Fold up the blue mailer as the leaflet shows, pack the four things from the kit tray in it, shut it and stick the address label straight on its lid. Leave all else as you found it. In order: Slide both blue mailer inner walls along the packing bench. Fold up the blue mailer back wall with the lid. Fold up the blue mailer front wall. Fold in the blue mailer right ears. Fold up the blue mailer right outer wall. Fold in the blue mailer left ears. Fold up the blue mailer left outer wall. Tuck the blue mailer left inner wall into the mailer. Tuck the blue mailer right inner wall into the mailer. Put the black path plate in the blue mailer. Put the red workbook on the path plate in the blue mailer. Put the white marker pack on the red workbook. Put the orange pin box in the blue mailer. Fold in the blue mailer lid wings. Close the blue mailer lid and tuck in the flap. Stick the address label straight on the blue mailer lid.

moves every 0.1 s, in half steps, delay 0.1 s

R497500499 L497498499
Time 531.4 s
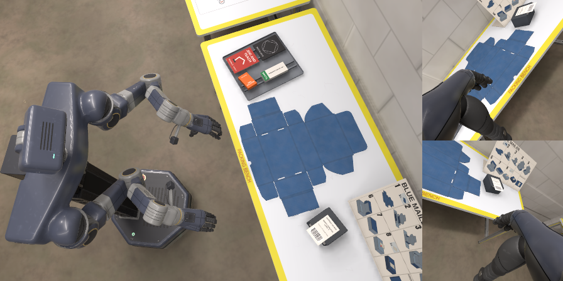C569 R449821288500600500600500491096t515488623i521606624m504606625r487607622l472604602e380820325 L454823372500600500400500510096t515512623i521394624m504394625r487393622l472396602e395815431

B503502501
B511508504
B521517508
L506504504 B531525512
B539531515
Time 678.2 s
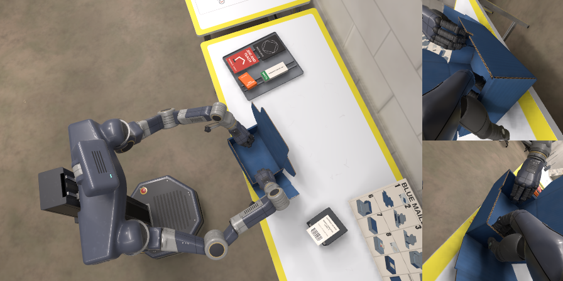C569 R514874330508600504456500590000t518555618i522567623m504567622r487579622l472580609e464833263 L497878389539588527457491590061t514504624i518431621m506425622r486431623l478439607e403865412

Li502498502m499501502r501496499l497491502
Li502502502m499502502l496491501
Li501501502m499501502l497493501
Lm499501501l498496500
hold
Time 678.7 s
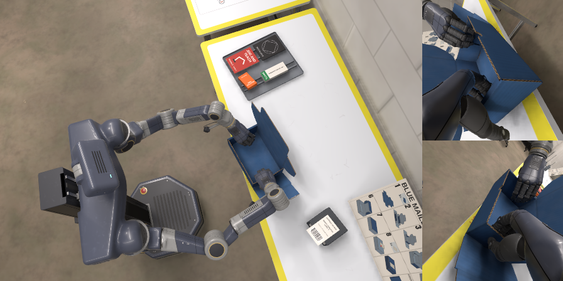C569 R514874330508600504456500590000t518555618i522567623m504567622r487579622l472580609e464833263 L497876389539588526454495588063t514504624i520426625m504426625r488426622l473425609e402866412

L497500499r500499500l500499500
L496502497
hold
hold
hold
L504450504496484504500
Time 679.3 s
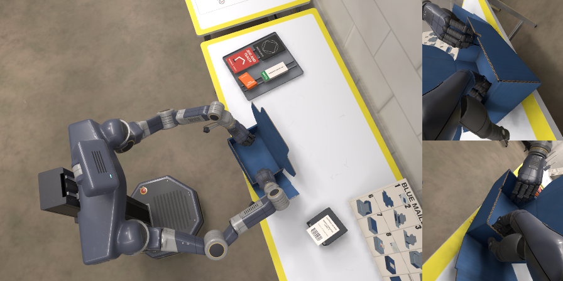C569 R514874330508600504456500590000t518555618i522567623m504567622r487579622l472580609e464833263 L497877389539588526454495588063t514504624i520426625m504426625r488425622l473424609e402866412

L511406508489466510500e546442517
L513418496480458514500
L514452480471454519500
L514474469467454519500
L515488466465454519500
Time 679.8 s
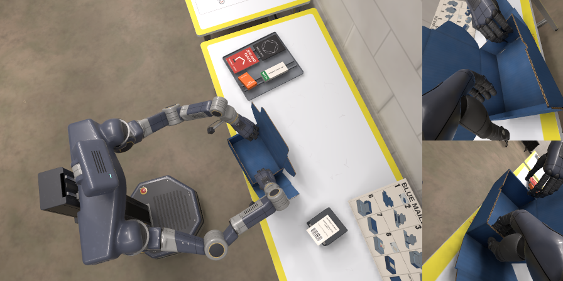C569 R514874330508600504456500590000t518555618i522567623m504567622r487579622l472580609e464833263 L499860387519596519427501568063t514504624i520426625m504426625r488425622l473424609e412856413

L515494466465454519500
L514496464464454518500
L512498465464454518500
L512504465464456518500
L513522467466456517500
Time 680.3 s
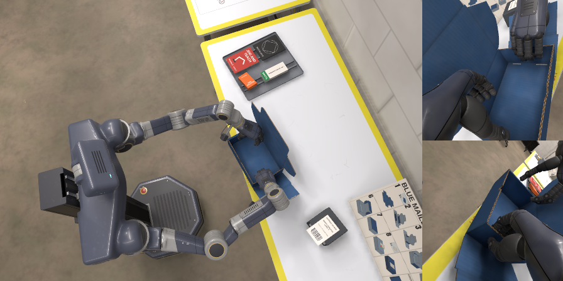C569 R514874330508600504456500590000t518555618i522567623m504567622r487579622l472580609e464833263 L503859376498599488404501529063t514504624i520426625m504426625r488425622l473424609e418854406

L509548469470460517500
L505582482483476511500
L502602495495492503500e466548490
L497588499
R494508501t502505496 L496558500499502498500
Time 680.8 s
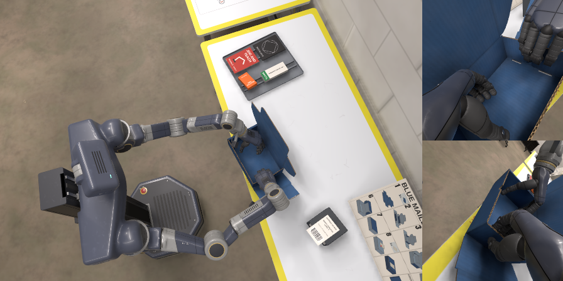C569 R515874330508600504456500590000t518555618i522567623m504567622r487579622l472580609e464833263 L504879370493595470400494506063t514504624i520426625m504426625r488425622l473424609e415863400

R482508495498508501500t503507494e497508479 L494528501499508498500
R470508493496516502500t504511491 L488518499501514502500r499498501
R462508490498518501500t506518487 L486516498500516504500r497496502
R462508490498518501500t507523483 L486514498500518504500m500499501r495494502
R462506492498518501500t507524483 L486514498500518504500r494493502
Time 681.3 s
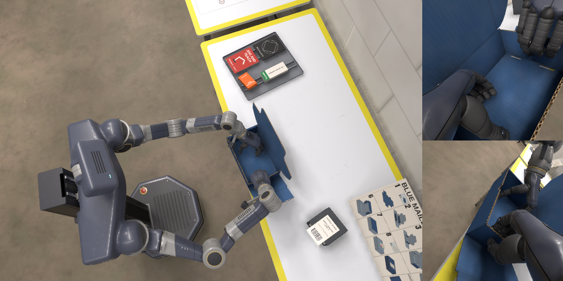C569 R508874329508600503467500594000t518552618i522564623m504564621r487579622l472580609e462837255 L503882369492595471401497516063t514504624i520426625m504427625r488429620l473424609e412866400

R463506494498516501500 L487516500498516505500m500499502r494491502
R473506495 L490516503498510505500m500498502r496490502
Lr499488502
Lm500497501r502488502
R496508500 Lm500496501r504489502
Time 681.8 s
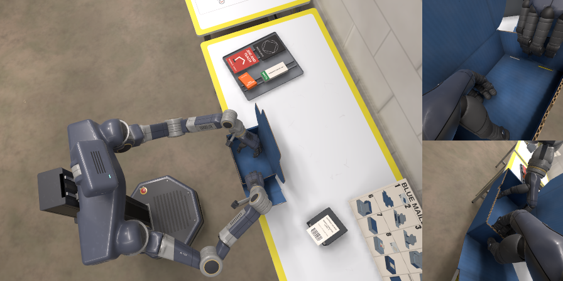C569 R503874328509600502475500597000t519553618i522566623m504565621r487579622l472580609e459841248 L501882369490595472403497526063t514504624i520426625m505427626r486427620l473424609e412866400

Rt497489505i500507500m500507500r500502500l500503500 Lm499496500r505490502
Rt498477506i500507499m500507498 Lm498496500r505493502
Rt499476506i499507499m501507498 Lm497496500r502496502
Rt498478503i499511500m501510500 Lm496497501r498498502
R500500500500502500500t498491501i499510502m500510503 Lr495500503
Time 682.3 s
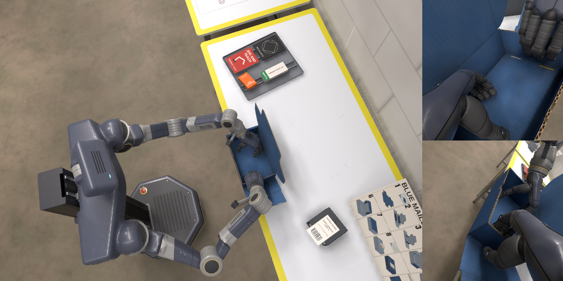C569 R502875328508600501475501597030t517529624i521575622m505574619r487580622l472583609e458841248 L501882369490595472403497525063t514504624i520426625m503425625r491425621l473424609e412866400

Rt499498501i500504502m499505503 Lm497498502r495502502
Rt499503500i500500502m499501503 L496516500m500499502r495502502
Ri500499501m500500503 Lm503501502r495502502
Lm505502501r496500502
Rt500501500 Lm504502500r497498501
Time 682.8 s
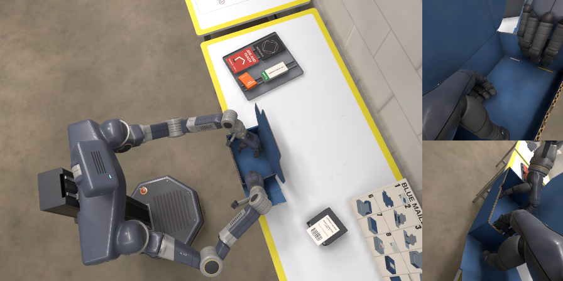C569 R503875328508600501476501597037t515528624i521580625m504580624r487580622l472583609e458841248 L502881368490595472403498526063t514504624i520426625m503426627r486428622l473424609e412865400

Lm502502498r500496500
Lm499500498r502494500
Lm498499499r503492500
Lr503492501
Lm499499500r501493502
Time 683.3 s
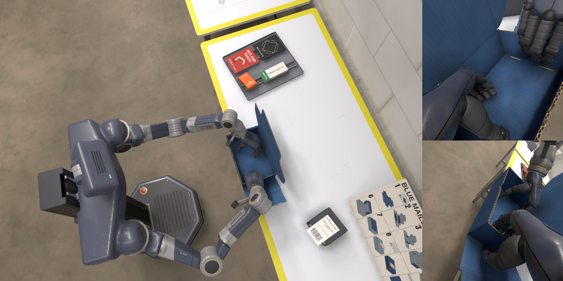C569 R503875328508600501476501597036t515529624i521580625m504580625r487580622l472583609e458841248 L501882369490595472403497526062t514504624i520426625m505427625r489426620l473424609e412866400

Lm498498501r499496502
R500500500 Lm498498502r496499502
Lm497497502r495502502
Lm498496502r496504502
Lm500495502r496504502
Lm503494502r497503502
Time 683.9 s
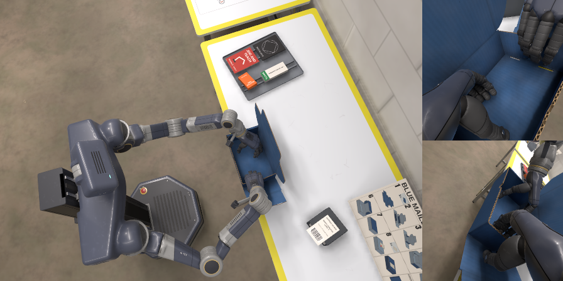C569 R503875328508600501476501597036t515529624i521580625m504580625r487580622l472583609e458841248 L501882369490595472403497526062t514504624i520426625m502427626r487426621l473424609e412865400

R500476500 Lm505495501r499501502
R500430500e513460500 Lm505498499r501498502
R507402492508504498500e512452488 Lm503502497r502495501
R516400474520512499500 Lm498504498r503493501
R526416449530518501500 Lm497503500r502491500
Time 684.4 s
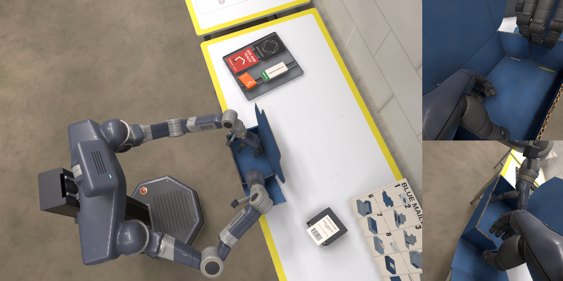C569 R503862327509600504477498597036t515529624i521580625m504580625r487580622l472583609e460835247 L502882369490595472403498526064t514504624i520426625m508423625r488428622l473424609e412865400

R534438425538520504500 Lm497502501r500491500
R538466410539518507500 Lr497491501
R537494399535512512500e468536462 Lm498501501r494493502
R537510395532506515500e475522472 Lr494496502
R536512396532504515500e485512483 Lm499501501r495498502
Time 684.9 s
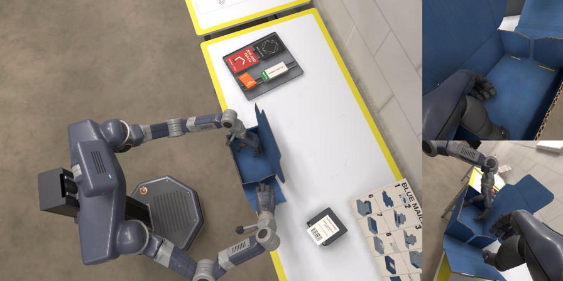C569 R512847307506594535494466594036t515529624i521580625m504580625r487580622l472583609e453841234 L501882369490595472403497525063t514504624i521426625m504426625r488425620l473424609e412866400

R526510421524504513500 Lr496501502
R510506466 Lm501499500r498502502
Lm502498500r500502502
R498498505 Lm502498500r502501502
Lm501499500r504500502
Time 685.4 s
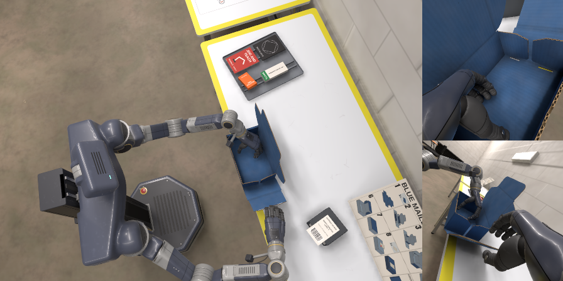C569 R518849291500586551500449586036t515529624i521580625m504580625r487580622l472583609e450843232 L502882368490595472403497526063t514504624i521426625m504426626r486427621l473424609e412865400

Rt500511500i500511500m500514501r500515500l503503500 Lm499500500r504499502
Ri500513500m500515501l501513496 Lr502497502
Rt500508500i501515499m500515500r500515499l499513496 Lr499496502
Ri501515497m500516499r499515497l497512496 Lm500501499r496495501
Ri501515497m500516498r499515497l496512495 Lm500501499r494494501
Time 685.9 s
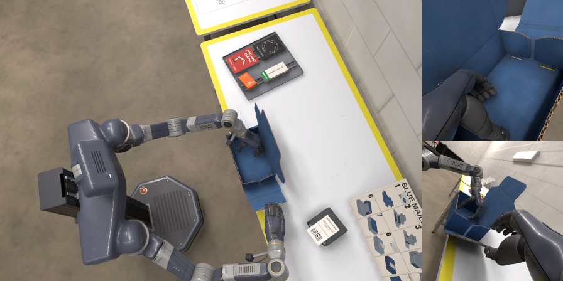C569 R518849291500587550500450587040t515539624i521593625m504595626r487596622l473594606e450842232 L502882370490595472403497525063t514504624i521426625m504426626r490427622l473424609e412865400

Ri501515496m500516497r499515496l497512494 Lr494494500
Ri501515494m500515496r499514495l497511493 Lr494494501
Ri501514493m500514496r499512495l497510493 Lm500499501
Ri501511494m500510497r499509496 Lr498496502
Ri500506497m500508498r499506498 Lr500498502
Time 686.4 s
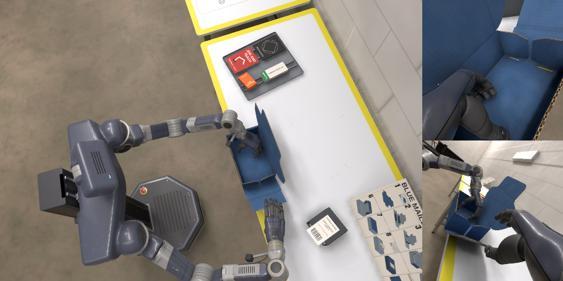C569 R517849291500587550500450587065t515539624i523618617m504621621r486619615l468612597e450842232 L501882368490595472403497526063t514504624i521426625m504426625r485425620l473424609e412865400

Ri500503499m500506498r500505498l500501499 Lr503500502
Ri500502499m500506498r500504498 Lr504502502
Ri500503498m500505498r500503499 Lm500500499r504503502
Ri500503498r500502499 Lr502502502
Rt500502499 Lr499500502
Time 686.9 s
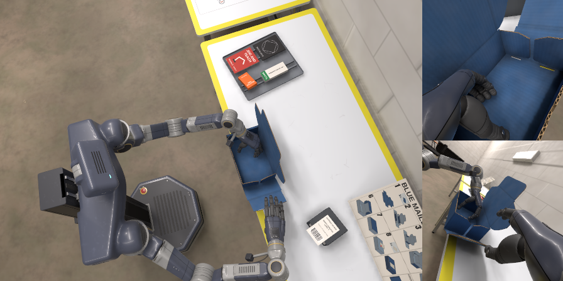C569 R518849291500587550500450587076t515539624i524626613m504633618r485629612l467614595e450842232 L502882369490595472403497525063t514504624i521426625m504426625r490427621l473424609e412865400

R498498501 Lm500500501r495499502
Rt500501500 Lr495497502
R499498503 Lr495496501
Rt500499500 Lr494495501
Rt500497501 Lr495494501
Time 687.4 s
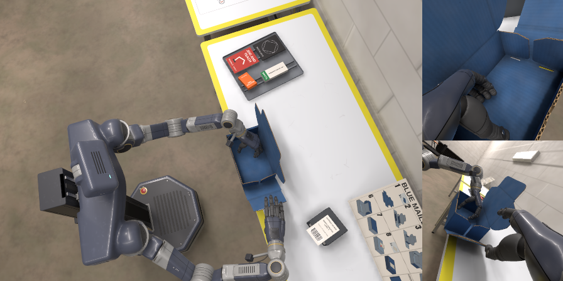C569 R517849291500587550500450587075t515540624i524628612m504633618r485629611l467614595e450842232 L501882369490595472403497526063t514504624i521426625m504426626r487427622l473424609e412865400

R497506499t500496501 Lr497493501
R494532474504502500500 Lr500493502
R490560449509504500500t499496501 L494520505r502493502
R490572438511504499500 L494520505499498507500r504495502
R487574442511502499500t499497501 L495520503499498507500r503496502
